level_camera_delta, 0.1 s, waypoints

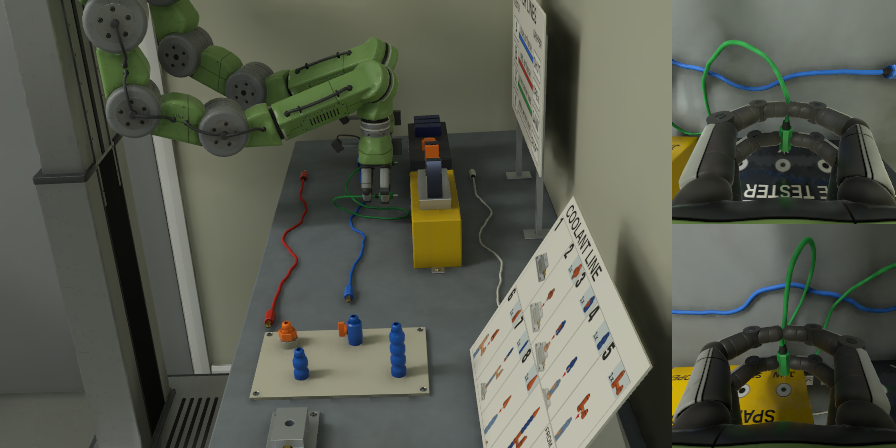R 29 749 1659, -3 100 -1, 9 1 100, 0, tips 18 -7 130, 18 6 130, -18 11 129, -18 -12 129. L 43 750 1838, -3 100 0, 6 1 100, 0, tips 19 9 130, 18 -3 129, -18 -9 129, -18 14 129. Base. Camera 1649, -3 43 90, 100 8 0

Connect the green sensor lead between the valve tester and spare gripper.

R501500499500500499500t500514489i500478483m500479486r500521486 L501500499500499499500t500487490i500519484m500521486r500478487 B500500500
